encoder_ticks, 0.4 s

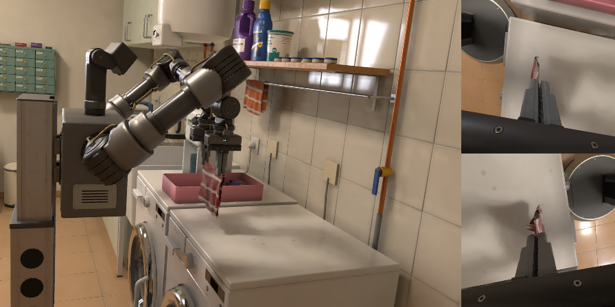R joints 134 16 -107 114 -68 37 98, 434 -103 1053, 0 0 -100, -100 -1 0, 3. L joints 133 11 -106 110 -68 37 101, 432 67 1052, 0 0 -100, 100 1 0, 3. Torso joints 636. Base. Camera -46 -1429 1375, 35 92 -18, 94 -34 8
3574,2227,829,3342,1272,2467,3167,3,3564,2170,845,3301,1277,2473,3201,3,636,0,0,2048

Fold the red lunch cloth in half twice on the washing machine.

3574,2227,829,3342,1272,2467,3167,6,3564,2170,846,3302,1277,2473,3201,0,636,0,0,2048
